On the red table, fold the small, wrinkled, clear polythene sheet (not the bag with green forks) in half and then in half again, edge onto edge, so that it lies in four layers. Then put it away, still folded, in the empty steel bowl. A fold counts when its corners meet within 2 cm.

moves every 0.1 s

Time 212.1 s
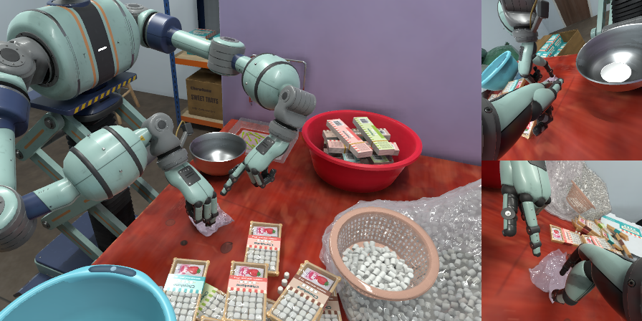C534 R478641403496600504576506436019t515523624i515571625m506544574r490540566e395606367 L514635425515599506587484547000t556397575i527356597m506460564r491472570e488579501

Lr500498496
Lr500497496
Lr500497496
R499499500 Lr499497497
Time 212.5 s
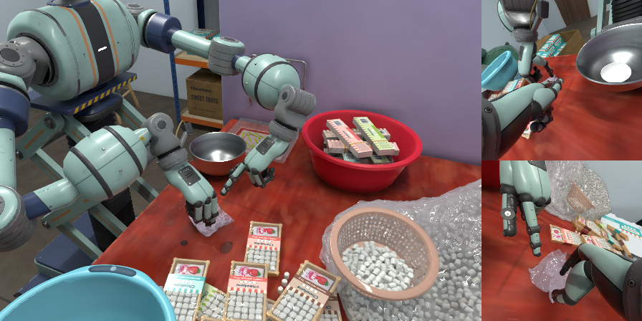C534 R478641403496600504576505436019t515523624i515571625m506544574r490540566e395606367 L514635425515599506587484547000t556397575i527356597m506460564r491469565e488579501

Lr499497497
Lr500497497
Lr500497497
Lr500497497
Lr499497498
R499501501
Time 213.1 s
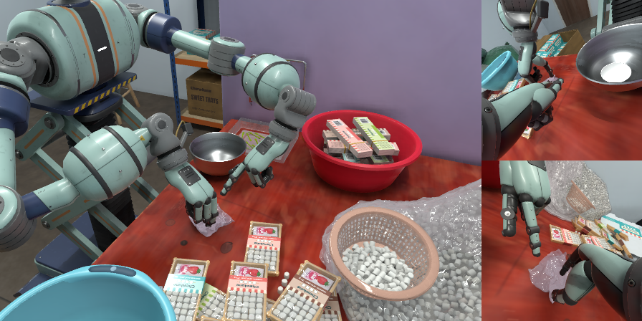C534 R478641403496600504576505436019t515523624i515571625m506544574r490540566e395606367 L514635425515599506587484547000t556397575i527356597m506460564r490463559e488579501

hold
R499502501
hold
R499502500500500500500
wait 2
Ri499501501
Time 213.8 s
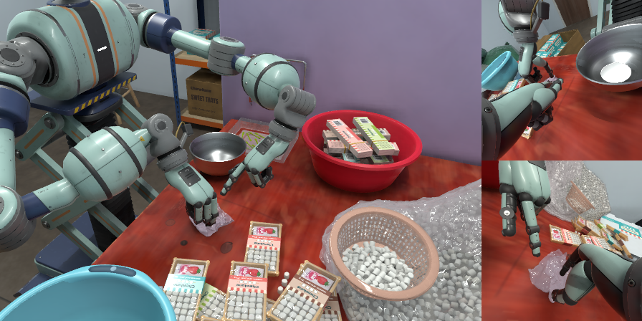C534 R478641403497600503576505435018t515523624i515570625m506543574r490540566e395606367 L514635425515599506587484547000t555397575i527356597m506460564r490462559e488579501

hold
R498502501499500500500 L493501501500498500500
R498502501499501499500 L488503497501496500500
L486504495501495500500
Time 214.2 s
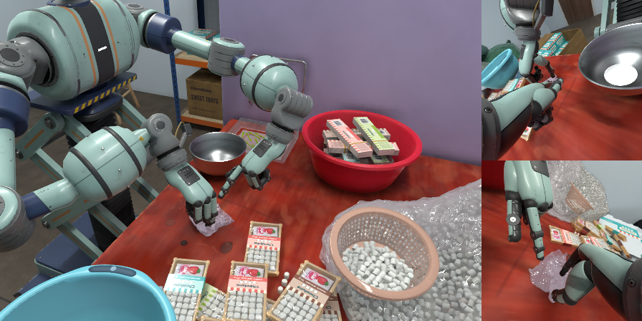C534 R478641403498600502576503435018t515523624i515570626m506543574r490540566e395607367 L511636423515599507585484550000t555397575i527356597m506460564r490462559e488580501

Ri500502500 L485503494501496501500
L487504495501496501500
L489506496500497500500
L491508498500498500500
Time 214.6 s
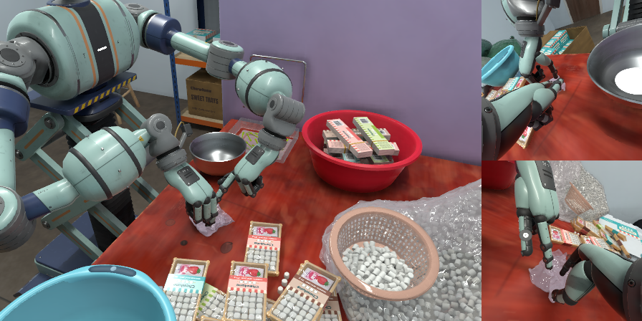C534 R478641403498600502576503435019t515523624i515570625m506543574r490540566e395607367 L507639420513599508582484554000t556397575i527356597m506460564r490462559e487581500

L494509500
Ri499502500 L495508501
L496508502
L497507502
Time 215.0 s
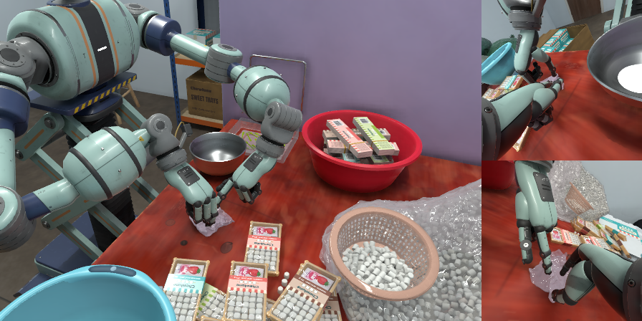C534 R478641403498600502576503435019t515523624i515570625m506543574r490540566e395607367 L506643420513599509582484555000t556397575i527356597m506460564r490462559e486584499

L497505502
L497502503
L497500503
hold
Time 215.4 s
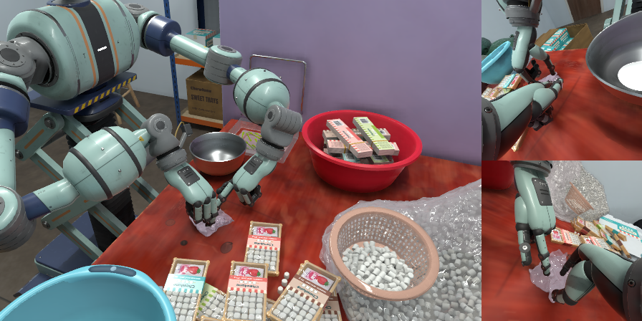C534 R478641403498600502576503435019t515523624i515570625m506543574r490540566e395607367 L506644420513599509582484555000t556397575i527356597m506460564r490462559e485585499

Ri500503501
hold
L497497502
L496495501
